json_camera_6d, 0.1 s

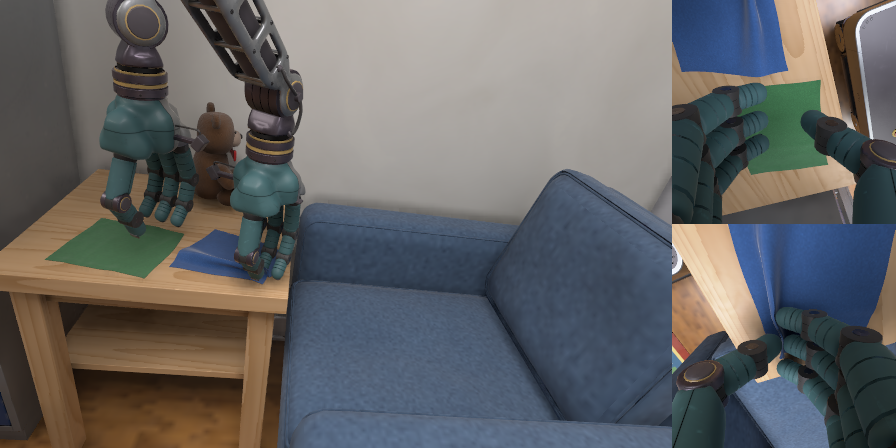R -153 81 854, -15 87 48, 29 -42 86, 0, tips 0 -17 232, 37 3 233, 0 11 235, -37 2 233. L -361 -16 811, -15 87 47, -29 42 -86, 40, tips 0 36 232, 37 -32 234, 0 -32 234, -37 -32 234. Camera 1128, 15 -87 -47
{"right": {"position": [-0.153, 0.081, 0.854], "rotation": [-0.944, -0.268, 0.191, 0.293, -0.421, 0.858], "gripper": 0.000, "thumb": [0.000, -0.017, 0.232], "index": [0.037, 0.003, 0.233], "middle": [0.000, 0.011, 0.235], "ring": [-0.037, 0.002, 0.233]}, "left": {"position": [-0.361, -0.016, 0.811], "rotation": [0.944, 0.269, -0.191, -0.293, 0.416, -0.861], "gripper": 0.040, "thumb": [0.000, 0.036, 0.232], "index": [0.037, -0.032, 0.234], "middle": [0.000, -0.032, 0.234], "ring": [-0.037, -0.032, 0.234]}}

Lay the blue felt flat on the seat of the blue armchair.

{"right": {"position": [-0.154, 0.085, 0.855], "rotation": [-0.945, -0.267, 0.190, 0.293, -0.424, 0.857], "gripper": 0.000, "thumb": [0.000, -0.009, 0.229], "index": [0.037, 0.002, 0.233], "middle": [0.000, 0.006, 0.233], "ring": [-0.037, 0.002, 0.233]}, "left": {"position": [-0.361, -0.016, 0.811], "rotation": [0.944, 0.269, -0.190, -0.292, 0.416, -0.861], "gripper": 0.041, "thumb": [0.000, 0.036, 0.232], "index": [0.037, -0.032, 0.234], "middle": [0.000, -0.032, 0.234], "ring": [-0.037, -0.032, 0.234]}}
